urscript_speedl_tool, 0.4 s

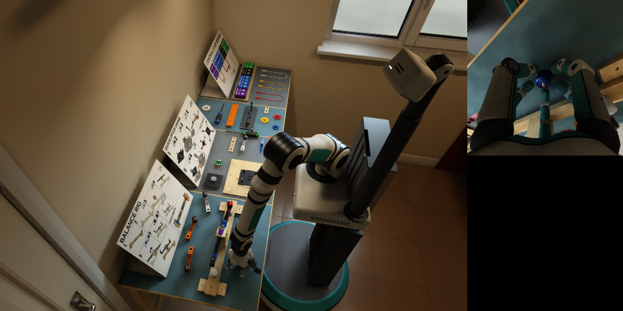R 41 1353 547, 1 100 0, -98 0 20, 44, tips 0 -30 146, 28 -9 147, 18 24 147, -17 24 147, -29 -9 147. Base. Camera 1378, 1 76 65, 100 -1 0

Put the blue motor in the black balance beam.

speedl(in_tool([-0.002, -0.002, 0.001, 0.00, 0.00, -0.02]), a=5)
rq_move(196)
set_thumb([0.000, 0.013, 0.000])
set_index([-0.013, 0.005, 0.000])
set_middle([-0.007, -0.010, -0.001])
set_ring([0.008, -0.011, 0.000])
set_little([0.016, 0.005, 0.000])
set_base([0.000, 0.000, 0.000])
